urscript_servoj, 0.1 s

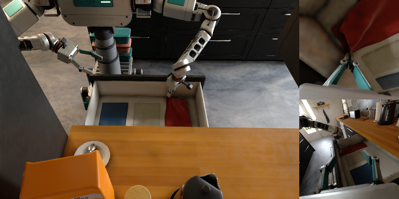R joints 61 46 -70 134 -129 40 3, 431 31 1036, 23 90 -36, 97 -26 -2, 100. L joints 69 76 -94 111 111 -83 -78, 388 434 764, -14 -14 -98, 71 -71 0, 2. Torso joints 285. Camera 1275 317 1791, -63 -1 -77, -1 100 0
servoj([1.0677, 0.7998, -1.2269, 2.3367, -2.2555, 0.6898, 0.0562]) # right
rq_move(78) # right
servoj([1.2111, 1.3334, -1.6448, 1.9363, 1.9396, -1.4482, -1.3594]) # left
rq_move(252) # left
set_torso([0.285])

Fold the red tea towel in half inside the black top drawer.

servoj([1.2040, 1.3331, -1.6465, 1.9356, 1.9280, -1.4350, -1.3626]) # left
rq_move(253) # left
